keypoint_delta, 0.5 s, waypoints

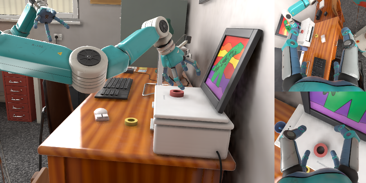R 180 179 843, 56 79 25, -24 45 -86, 96, tips 0 -54 123, 54 0 123, 0 55 123, -54 0 123. L -390 23 1109, 53 55 -65, -78 2 -62, 126, tips 0 73 123, 73 0 123, 0 -73 123, -73 0 123. Camera 384, 1 28 96, 100 -4 0

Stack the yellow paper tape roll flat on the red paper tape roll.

R427441493457495535511496538t500500500i500500500m500500500r500500500 L500500500
